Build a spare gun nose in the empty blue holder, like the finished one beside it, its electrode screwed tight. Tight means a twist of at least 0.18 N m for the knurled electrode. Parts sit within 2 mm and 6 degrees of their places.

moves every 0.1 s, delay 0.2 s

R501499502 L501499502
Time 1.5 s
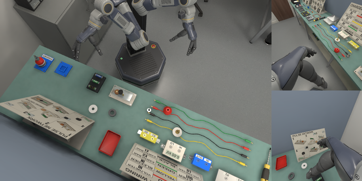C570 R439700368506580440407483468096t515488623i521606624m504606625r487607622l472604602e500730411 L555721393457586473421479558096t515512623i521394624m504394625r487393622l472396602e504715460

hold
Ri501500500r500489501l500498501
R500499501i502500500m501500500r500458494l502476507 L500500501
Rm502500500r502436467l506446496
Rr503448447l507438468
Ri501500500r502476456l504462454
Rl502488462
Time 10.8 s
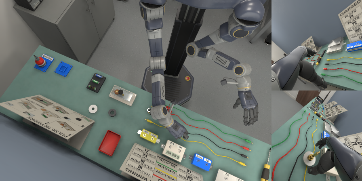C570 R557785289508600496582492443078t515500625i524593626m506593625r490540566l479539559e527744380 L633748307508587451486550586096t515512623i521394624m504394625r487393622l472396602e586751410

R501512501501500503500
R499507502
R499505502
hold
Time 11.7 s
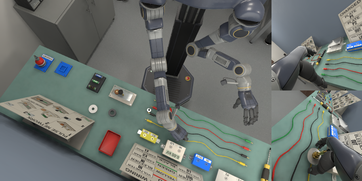C570 R557792289500600500582500443075t515501625i524591626m506592625r490540566l479539559e528742378 L633749306508587451486550586096t515512623i521394624m504394625r487393622l472396602e586751409

Rt500510500i500490500m500490500
Rt500508500i500495500m500495500
Rt500498500i500500499m500499500
Rt500509499i499495499m500496499r500500499l500501499
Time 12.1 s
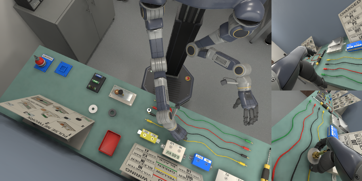C570 R557792289500600500582500443053t515511625i524580625m506579626r490540566l479539559e528742378 L633748307508587451486550586096t515512623i521394624m504394625r487393622l472396602e586751410

Rt501522496i499489498m499490497r500500497l501500497
Rt502531493i499485498m499486496l501501497
Rt502528494r500500497
Rt502528494i498483497m500485496r500500497l501501498
Rt502524495i498484498m500486497l500500498
Rt502521496i499486498m500488497r500500497l500500498
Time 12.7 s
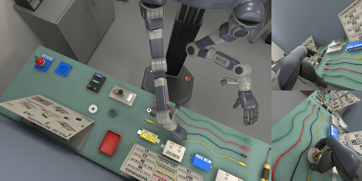C570 R557792289500600500582500443049t515514624i524579625m506577625r490540562l479540556e528742378 L633748307508587451486550586096t515512623i521394624m504394625r487393622l472396602e586751410

Rt502519497i499488499m500490498r500500497l500500498
R500498501t501517498i499490499m500492498l500501498
R500496501t501515498i499491499m501493499r500501497l500501498
R499490501497500497500t501514498l500501498
R499481502493500491500i499492499m500494499
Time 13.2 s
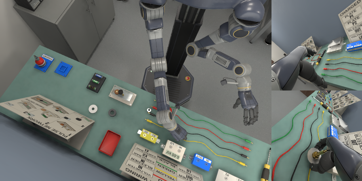C570 R557791289500600501582500443049t515513624i524578625m506576625r490540559l479540553e528742378 L633749306508587451486550586096t515512623i521394624m504394625r487393622l472396602e586751410

R497473503491500487500t501514498r500501499l500501499e501510514
R497466503490500485500
R497464503490500485500t501515498m500493498r500502499
R498468502491500486500t501516498i499491499
